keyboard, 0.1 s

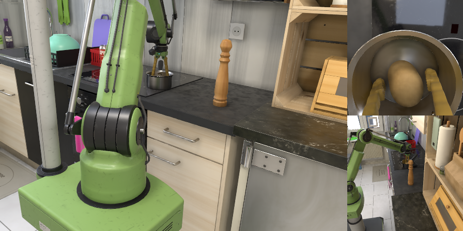R -53 381 1465, 0 100 0, -93 0 36, 72. Camera 1312, 2 36 93, 100 -5 0

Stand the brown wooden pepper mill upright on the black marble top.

> r11
